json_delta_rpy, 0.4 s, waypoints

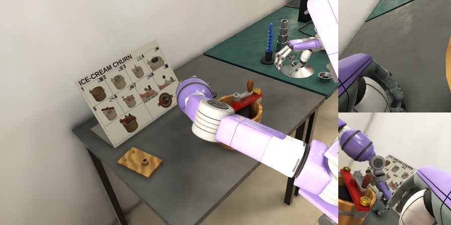R 460 -171 991, 27 45 -85, 66 56 50, 32, tips 14 23 125, 24 70 125, 6 70 126, -10 40 66. L 695 42 804, 0 0 -100, -64 77 0, 11, tips 15 -33 123, 24 -58 125, 6 -61 125, -10 -42 57. Base. Camera -19 678 1557, 66 -44 -61, -64 -76 -14

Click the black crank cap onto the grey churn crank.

{"right": {"position": {"x": 0.1, "y": 0.2, "z": -0.1}, "thumb": {"thumb_x": 0.2, "thumb_y": -0.6, "thumb_z": 0.0}, "index": {"index_x": -0.1, "index_y": 0.4, "index_z": 0.0}, "ring": {"ring_x": 0.0, "ring_y": -0.1, "ring_z": 0.0}}, "left": {"position": {"x": 0.4, "y": 0.3, "z": 52.6}, "grip": 0.00, "thumb": {"thumb_x": 0.9, "thumb_y": -16.9, "thumb_z": -5.9}, "index": {"index_x": -1.5, "index_y": 7.1, "index_z": -2.6}, "middle": {"middle_x": -0.6, "middle_y": 8.6, "middle_z": -3.4}, "ring": {"ring_x": 0.0, "ring_y": -1.3, "ring_z": -1.4}}, "base": {"forward": -0.1, "left": 0.1, "turn_left": 0.0}}
